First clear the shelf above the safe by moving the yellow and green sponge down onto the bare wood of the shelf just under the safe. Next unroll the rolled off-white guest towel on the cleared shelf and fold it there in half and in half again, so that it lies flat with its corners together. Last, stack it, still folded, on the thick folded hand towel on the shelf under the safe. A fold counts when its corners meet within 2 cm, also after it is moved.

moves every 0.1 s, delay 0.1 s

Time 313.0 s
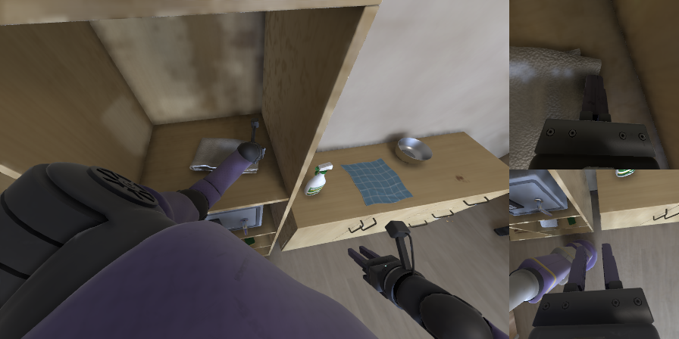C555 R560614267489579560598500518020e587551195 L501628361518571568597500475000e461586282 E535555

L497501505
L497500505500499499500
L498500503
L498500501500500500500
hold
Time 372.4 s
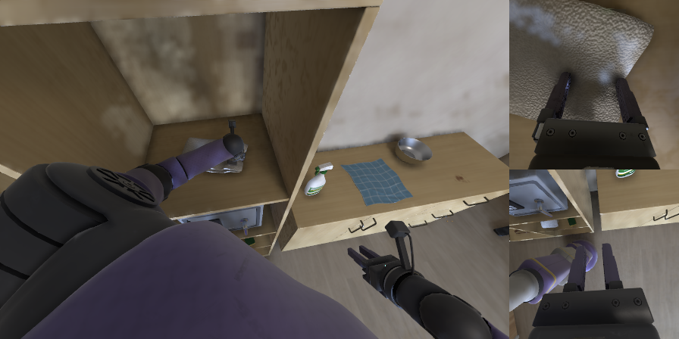C555 R560615268489579561598500518020e587552194 L476629353488587547599514499057e443575291 E535555

L494503499500500501500
L494502499499500501497
L494502499499500502500
L494502499500499502493
L494502499500499502500
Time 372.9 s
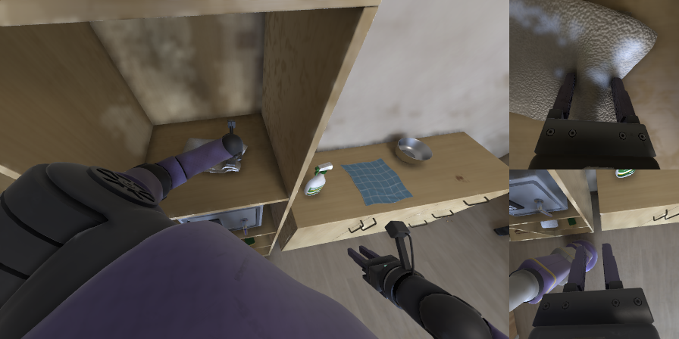C555 R559615268489579561598500518020e587552194 L475629353486587547599517499041e443575291 E535555

L495502499500500502495
L495502498
L495502498499500501500
L495502499499500501500
hold
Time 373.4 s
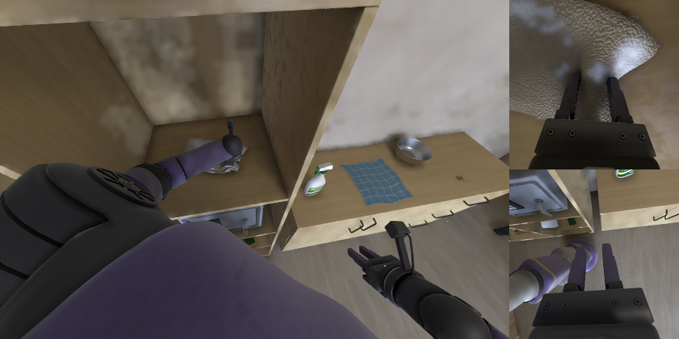C555 R559615267489579561598500518020e587552194 L473629352483587547598520499035e442575291 E535555

hold
L496502499500500500495
L495502499500500501490
L495503499500500501490
L494503499500500501490
L495502499499500500491
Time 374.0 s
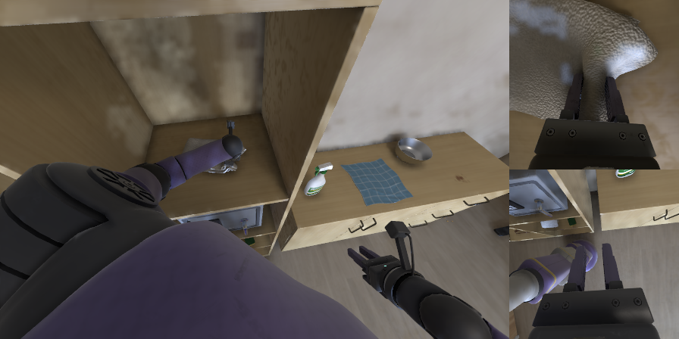C555 R560615267489579561598500518020e587552194 L472629352482586548598521499028e442575291 E535555

L495502500499499500490
L496502499500499500490
L496502499500500500490
L496502499499500500490
L496502499499500500490
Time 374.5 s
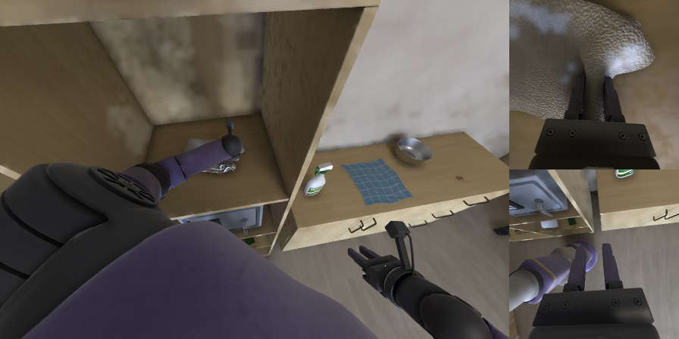C555 R560615268489579561598500518020e587552194 L471629352481586547598522499021e442575291 E535555

L495503499500500499490
hold
L496502499
L496501499499500499500
hold
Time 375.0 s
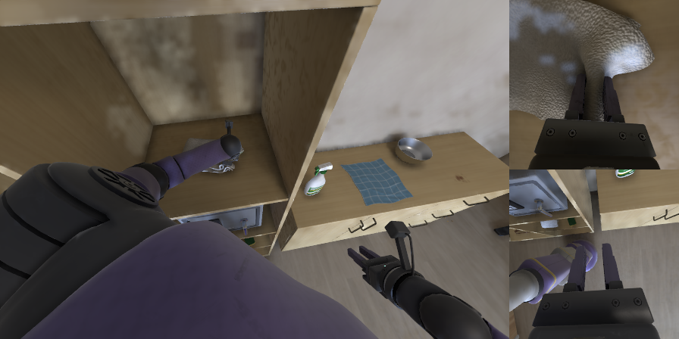C555 R559615268489579561598500518020e587552194 L471629352481586547598522499020e441574291 E535555

L497501499500500498500
L497500499
L497500499
L498500499499500499500
L498501499
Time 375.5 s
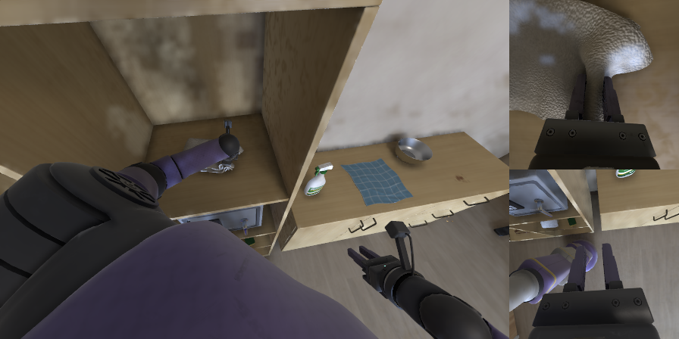C555 R559615267489579561598500518020e587552194 L471628352483586547598520499020e441574290 E535555

hold
hold
L495490498500501496500
L493478496500502493500e482491497
L493472494500502492491
L493471492500503493491
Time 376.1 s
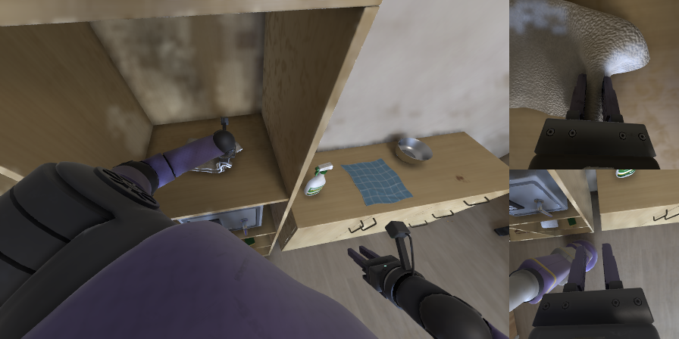C555 R559615267489579561598500518020e587552194 L470624351488587547599515498018e436572289 E535555

L494470490500503493491
L496472490499503494500
L498482494499502496500
hold
hold
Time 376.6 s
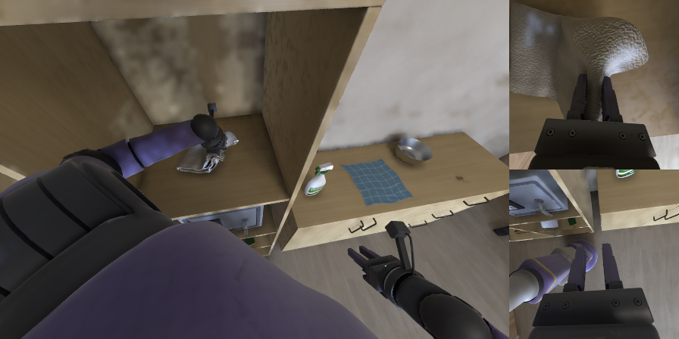C555 R560615267489579561598500518020e588552194 L467610348500588547600503494017e426562288 E535555

hold
hold
hold
L499498496
L500498496500501500500
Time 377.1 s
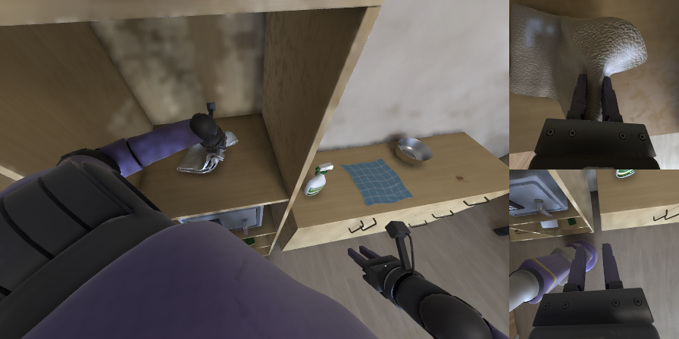C555 R560615267489579561598500518020e587552193 L467610348500588547600503494017e425562288 E535555

hold
hold
hold
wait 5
L511498486501502501500
L522497473501504501500
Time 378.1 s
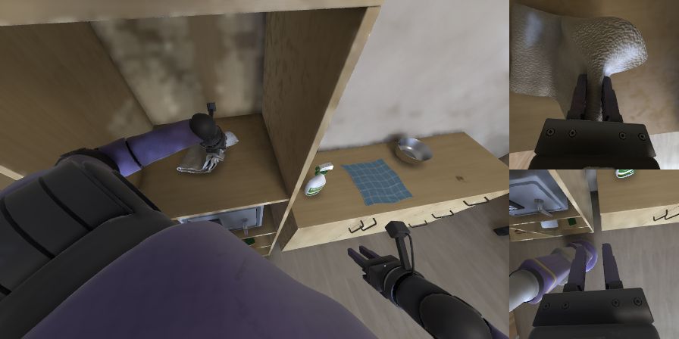C555 R560615267489579561598500518020e587552194 L467610348500588547600503493017e425561288 E535555

L525497469500504501500e508514497
L526498469500504502500
L525501469499504502500
L523505470498504500500
L522509470497504500500
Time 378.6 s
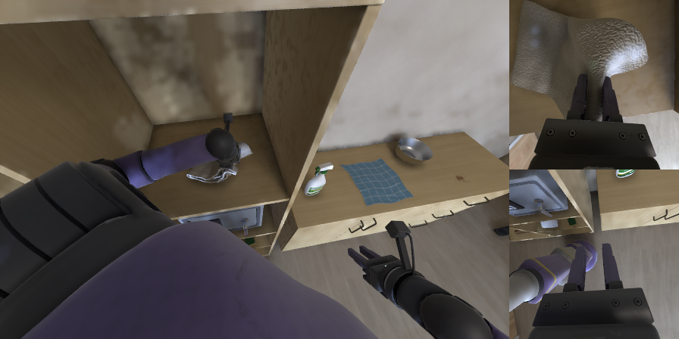C555 R560614267489579561598500518020e587552194 L479609334500588548599506487017e429568287 E535555

L520513469496503500500
L519515469496502499500
L519516469496503499500
L517517470496502499500
L513518470496500499500e513516485
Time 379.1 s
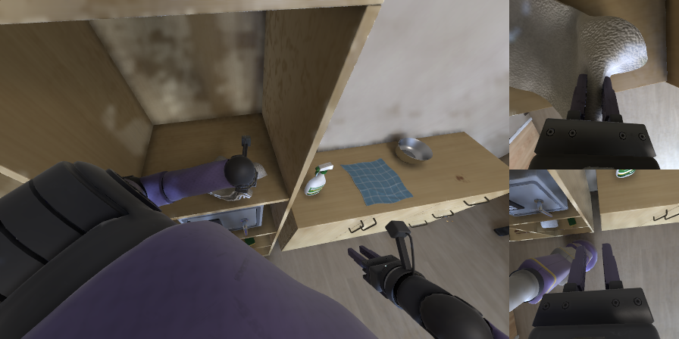C555 R560614267489579561598500518020e587552194 L492616316503591542598505482017e436577283 E535555

L506518470497497499500
L500519470498494499500
L493520470499491499500
L488521471500489499500
L484522471500487499500
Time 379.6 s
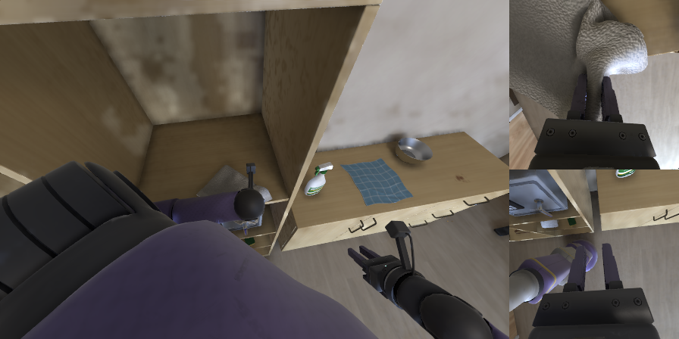C555 R560614267489579561598500518020e587552194 L495627300501592538599503490017e439583273 E535555

L482523472500486499500
L479522475499486499500
L475522478499485499500
L471522479499485498500
L468521480498484498500
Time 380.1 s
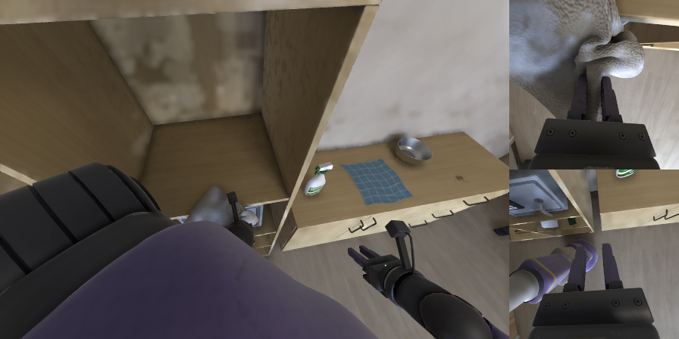C555 R560615268489579561598500518020e587552195 L485640286493593537599501516017e434583261 E535555

L466520481498484499500
L465519481498484500500
L463515482498483501500e489490484
L462512483498483501500
L461509483499483502500
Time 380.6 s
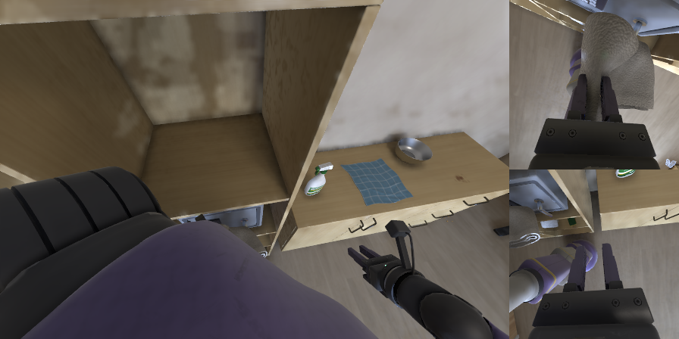C555 R560615268489579561598500518020e587552195 L469650276486594531591499542017e426578252 E535555

L460507483499482503500
L459506482499482504500
L462506484499484504500
L477503490499490502500
L492500496
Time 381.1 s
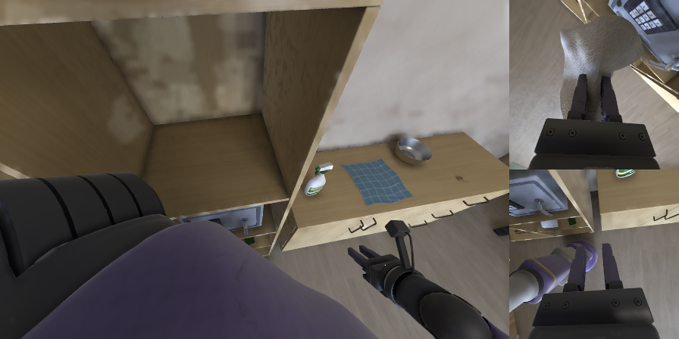C555 R560615268489579561598500518020e588552195 L447655267473594522572504569016e421572247 E535555

hold
L501500500500499501500
hold
hold
L499499499
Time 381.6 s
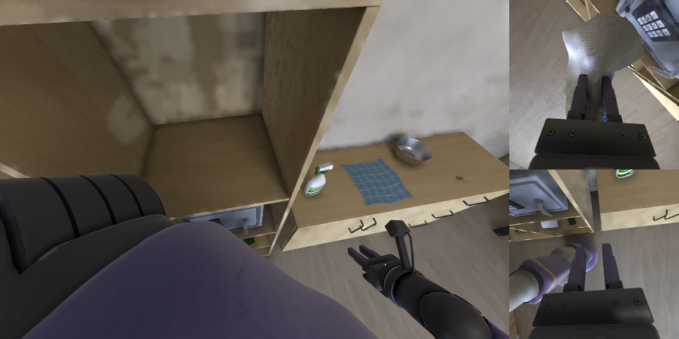C555 R560615268489579561598500518020e587552195 L444656266470593520568506574016e420571246 E535555

hold
hold
hold
hold
hold
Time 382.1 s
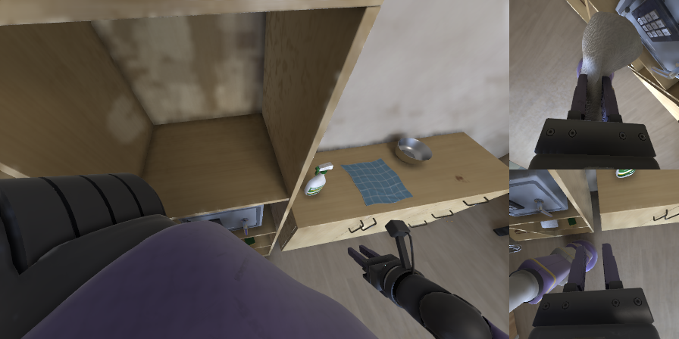C555 R560615268489579561598500518020e588552195 L444656266470593520568506573016e420571246 E535555

hold
hold
hold
hold
hold
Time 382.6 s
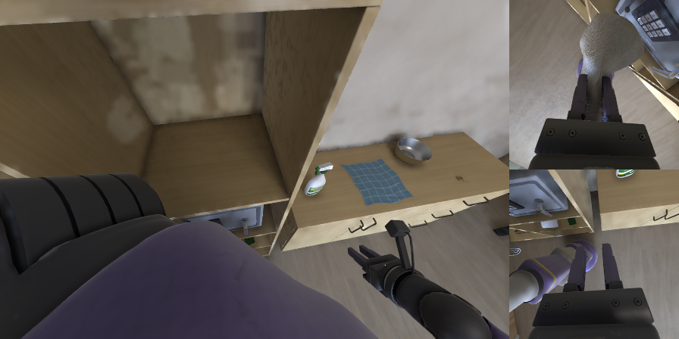C555 R560615268489579561598500518020e588552195 L444656266470593520568506573016e420571246 E535555

hold
hold
hold
hold
hold
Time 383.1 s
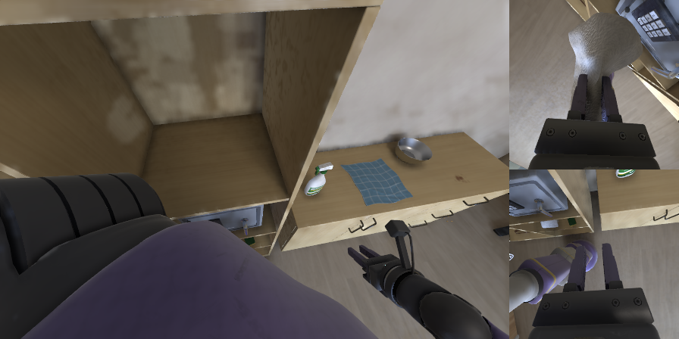C555 R560615268489579561598500518020e588552195 L444656266470593520568506573016e420571246 E535555

hold
hold
hold
hold
hold
